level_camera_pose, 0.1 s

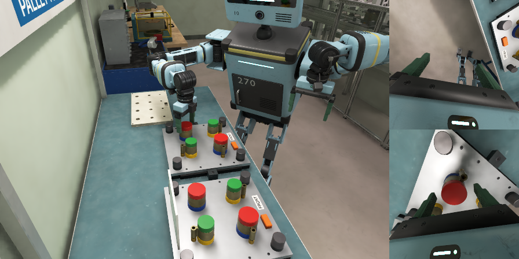R -41 609 963, 0 100 0, 53 0 84, 90. L 402 462 812, 0 100 0, -84 0 55, 110. Base. Camera 1589, 0 55 84, 100 0 0
R490652491500600500553500584090 L601615453500600500416500555110 B500500500

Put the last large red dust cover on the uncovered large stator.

R490651491 L600615453
